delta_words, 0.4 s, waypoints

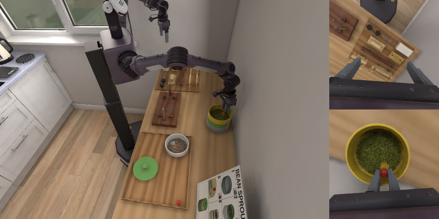R 320 825 753, 0 100 0, -30 0 95, 17. L -42 583 1263, 0 100 0, -33 0 95, 110. Base. Camera 956, -5 73 68, 100 7 0

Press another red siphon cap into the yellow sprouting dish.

R down 11 tipaway 0 close 16 L right 0 tipaway 0 B500500500
